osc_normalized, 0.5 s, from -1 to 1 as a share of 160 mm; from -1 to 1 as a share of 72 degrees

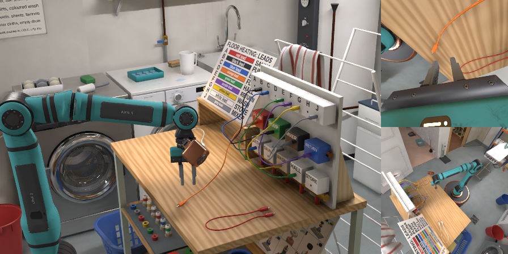R 481 -266 94, -11 -19 -97, 85 -52 0, 29. Camera -379 -1627 932, 50 78 -37, 83 -56 -4

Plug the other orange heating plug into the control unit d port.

[-0.071, 0.073, -0.165, -0.014, 0.016, -0.424, 0.48]
